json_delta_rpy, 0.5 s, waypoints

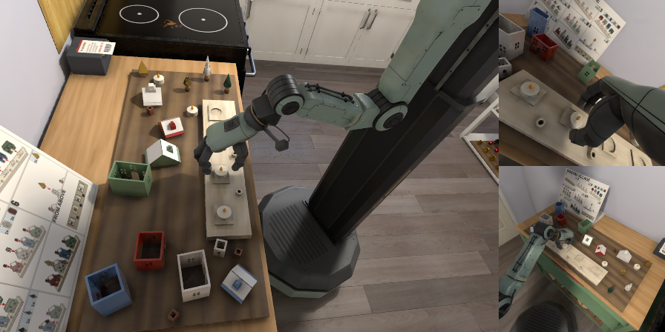R 509 -84 72, 0 0 -100, 92 -39 0, 55, tips 19 19 149, 31 93 150, 8 93 150, -13 49 80. Base. Camera 765 324 695, -41 -47 -78, -86 49 15

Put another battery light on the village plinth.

{"arm": {"position": {"x": -2.6, "y": -26.5, "z": 52.1}, "rotation": {"roll": 0.0, "pitch": 0.0, "yaw": -6.5}, "thumb": {"thumb_x": 0.1, "thumb_y": -0.4, "thumb_z": 0.0}, "index": {"index_x": 0.0, "index_y": 0.1, "index_z": 0.0}, "middle": {"middle_x": -0.1, "middle_y": 0.0, "middle_z": -0.1}, "ring": {"ring_x": 0.0, "ring_y": 0.1, "ring_z": -1.1}}}
